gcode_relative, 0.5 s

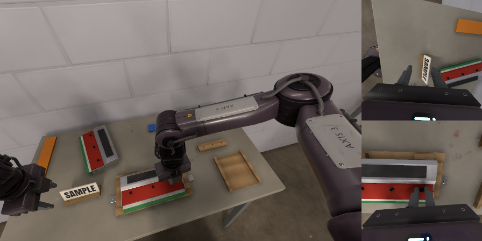R 391 -11 51, 0 0 -100, 27 -96 0, 14. L 351 367 124, 16 3 -99, 97 17 16, 50. Base. Camera 135 -7 629, 69 -8 -72, -11 -99 0

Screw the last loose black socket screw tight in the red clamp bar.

T1 G91 G1 X-0.4 Y-0.7 Z22.7 A0.1 B0.1 C-0.2 S54.0
